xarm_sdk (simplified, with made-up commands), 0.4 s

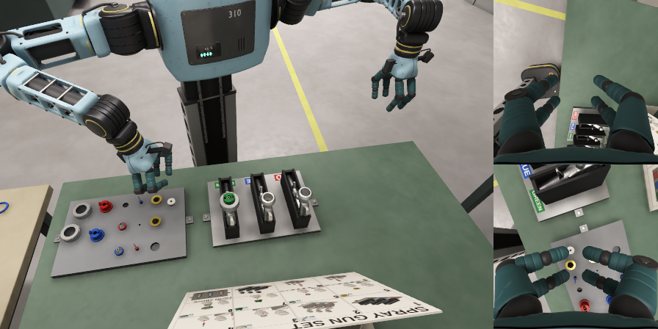R 349 -255 128, 17 28 -94, 85 -52 -1, 15, tips 19 -16 109, 19 16 109, -19 16 108, -19 -16 109. L 380 400 216, 9 -1 -100, 99 -9 9, 49, tips 19 33 131, 19 -33 131, -19 -33 131, -19 33 131. Base. Camera 830 -237 715, -59 26 -77, 40 92 1
right.set_servo_cartesian([349.2, -254.9, 127.5, -179.6, -19.2, 58.3])
right.set_gripper_position(115)
right.move_thumb(18.6, -15.5, 108.6)
right.move_index(18.6, 15.8, 108.6)
right.move_middle(-18.6, 16.1, 108.4)
right.move_ring(-18.6, -16.3, 108.6)
left.set_servo_cartesian([380.3, 399.6, 216.1, 174.9, 0.3, 84.7])
left.set_gripper_position(375)
left.move_thumb(18.5, 32.8, 130.8)
left.move_index(18.6, -32.7, 130.9)
left.move_middle(-18.6, -32.6, 130.8)
left.move_ring(-18.6, 32.7, 131.2)
base.move(0.0, 0.0, 0.0)

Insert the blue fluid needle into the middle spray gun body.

right.set_servo_cartesian([309.6, -312.7, 67.0, -179.8, -21.4, 62.2])
right.set_gripper_position(120)
right.move_thumb(18.6, -15.4, 108.5)
right.move_index(18.6, 16.4, 109.2)
right.move_middle(-18.6, 15.6, 108.2)
right.move_ring(-18.6, -15.8, 108.4)
left.set_servo_cartesian([380.2, 399.7, 216.1, 174.9, 0.3, 84.7])
left.set_gripper_position(376)
left.move_thumb(18.5, 33.4, 130.9)
left.move_index(18.6, -33.7, 131.0)
left.move_middle(-18.6, -33.4, 130.8)
left.move_ring(-18.6, 32.8, 131.2)
base.move(-0.1, 0.0, 0.0)
